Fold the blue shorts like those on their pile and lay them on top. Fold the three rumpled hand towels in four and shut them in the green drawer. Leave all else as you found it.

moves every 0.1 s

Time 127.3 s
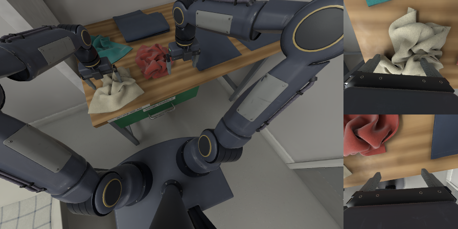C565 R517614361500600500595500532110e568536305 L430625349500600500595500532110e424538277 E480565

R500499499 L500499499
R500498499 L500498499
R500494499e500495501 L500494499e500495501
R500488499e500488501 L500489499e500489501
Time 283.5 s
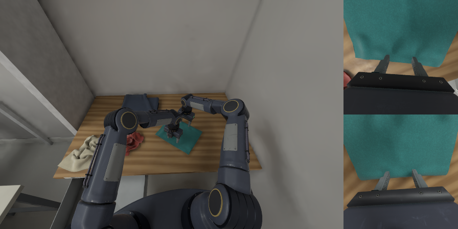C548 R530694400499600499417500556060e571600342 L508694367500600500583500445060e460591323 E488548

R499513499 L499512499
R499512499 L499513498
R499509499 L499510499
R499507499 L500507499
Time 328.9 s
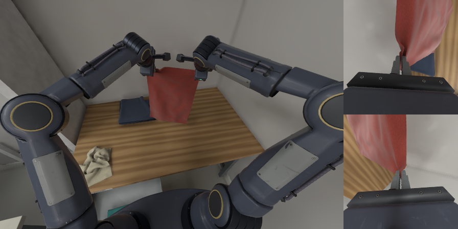C548 R539584393510571570510429570004e578541289 L483584402511571570490571430004e431555299 E488548

hold
hold
hold
hold
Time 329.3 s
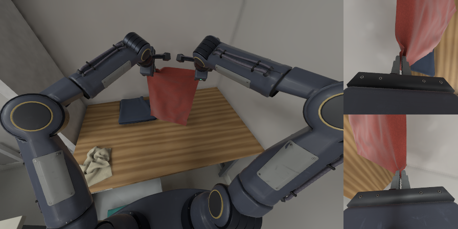C548 R539584393510571570510429570004e578541288 L483584402511571570490571430004e430555299 E488548

hold
hold
hold
hold
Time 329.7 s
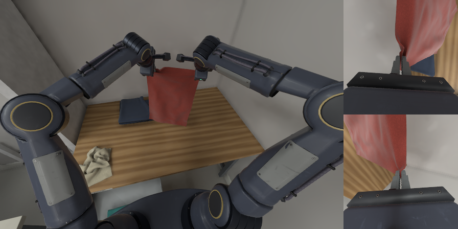C548 R539584393510571570510429570004e578541288 L483584402511571570490571430004e430555299 E488548

hold
hold
hold
hold
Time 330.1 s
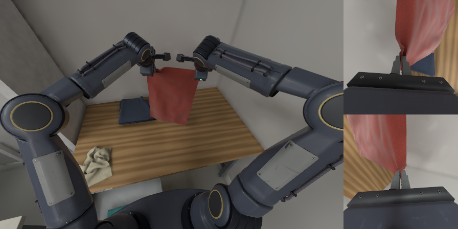C548 R539584393510571570510429570004e578541288 L483584402511571570490571430004e430555299 E488548

hold
hold
hold
hold
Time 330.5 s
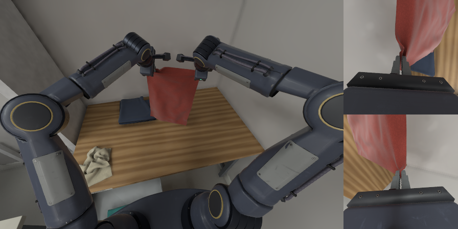C548 R539584393510571570510429570004e578541288 L483584402511571570490571430004e430555299 E488548

hold
hold
hold
hold
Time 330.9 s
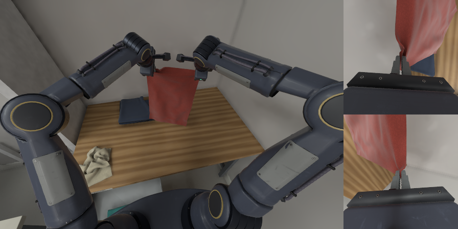C548 R539584393510571570510429570004e578541288 L483584402511571570490571430004e430555299 E488548

hold
hold
hold
hold
